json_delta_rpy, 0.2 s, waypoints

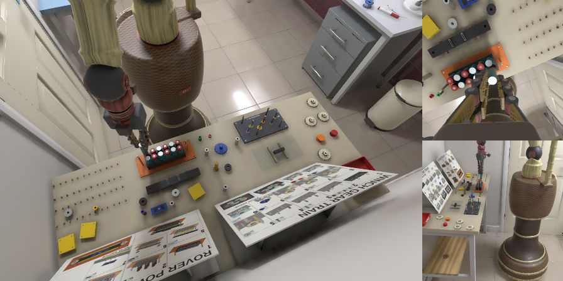R 419 -285 144, -1 0 -100, -57 -82 1, 16. Base. Camera 812 -298 774, -38 28 -88, 57 82 2

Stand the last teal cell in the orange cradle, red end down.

{"arm": {"position": {"x": 0.2, "y": 0.1, "z": -28.8}, "rotation": {"roll": 0.1, "pitch": -0.3, "yaw": 0.1}, "grip": 0.00}}
